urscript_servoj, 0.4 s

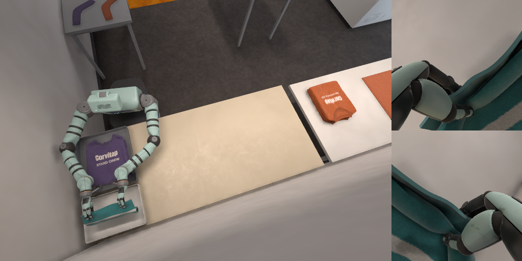R joints 109 46 -69 59 12 -33 93, 883 -134 220, 84 12 -54, 53 8 84, 11, tips 14 29 103, 18 52 105, 3 52 104. L joints 107 30 -56 60 11 -65 94, 855 48 220, 84 7 -54, -53 -4 -84, 6, tips 13 -24 106, 20 -43 105, 3 -43 105. Torso joints 76. Base. Camera 866 449 1430, -34 7 -94, 14 99 3
servoj([1.9071, 0.8096, -1.2058, 1.0286, 0.2055, -0.5772, 1.6279]) # right
rq_move(221) # right
set_thumb([0.014, 0.029, 0.103]) # right
set_index([0.018, 0.052, 0.105]) # right
set_middle([0.003, 0.052, 0.104]) # right
servoj([1.8706, 0.5245, -0.9756, 1.0433, 0.1848, -1.1288, 1.6444]) # left
rq_move(234) # left
set_thumb([0.013, -0.024, 0.106]) # left
set_index([0.020, -0.043, 0.105]) # left
set_middle([0.003, -0.043, 0.105]) # left
set_torso([0.076])
set_base([0.000, 0.000, 0.0000])

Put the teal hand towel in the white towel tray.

servoj([1.8976, 0.7452, -1.1889, 0.8935, 0.1297, -0.5134, 1.6338]) # right
rq_move(255) # right
set_thumb([0.014, 0.041, 0.099]) # right
set_index([0.018, 0.043, 0.102]) # right
set_middle([0.003, 0.050, 0.103]) # right
servoj([1.8909, 0.4771, -1.0080, 0.9096, 0.1185, -0.9977, 1.6558]) # left
rq_move(255) # left
set_thumb([0.015, -0.048, 0.098]) # left
set_index([0.017, -0.031, 0.100]) # left
set_middle([0.004, -0.038, 0.102]) # left
